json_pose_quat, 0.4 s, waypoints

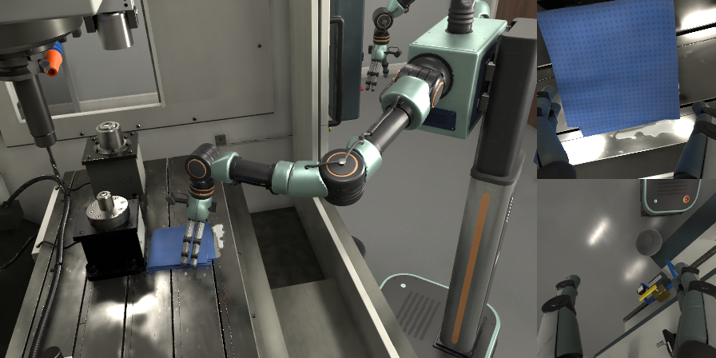R 411 -361 999, 0 0 -100, 0 100 0, 126, tips 0 -75 146, 12 74 147, -12 74 147. L 458 666 914, 18 10 -98, 48 -88 0, 126, tips 0 94 132, 12 -93 134, -12 -94 134. Camera -271 1345 1693, 50 -69 -53, -83 -56 -5
{"right": {"position": [0.411, -0.361, 0.999], "rotation": [0.001, 0.000, -1.000, 0.000], "gripper": 0.126, "thumb": [0.000, -0.075, 0.146], "index": [0.012, 0.074, 0.147], "middle": [-0.012, 0.074, 0.147]}, "left": {"position": [0.458, 0.666, 0.914], "rotation": [0.027, -0.963, -0.248, -0.098], "gripper": 0.126, "thumb": [0.000, 0.094, 0.132], "index": [0.012, -0.093, 0.134], "middle": [-0.012, -0.094, 0.134]}}

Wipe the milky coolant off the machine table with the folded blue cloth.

{"left": {"position": [0.476, 0.634, 0.914], "rotation": [0.029, -0.959, -0.263, -0.101], "thumb": [0.000, 0.095, 0.132], "middle": [-0.012, -0.093, 0.134]}}
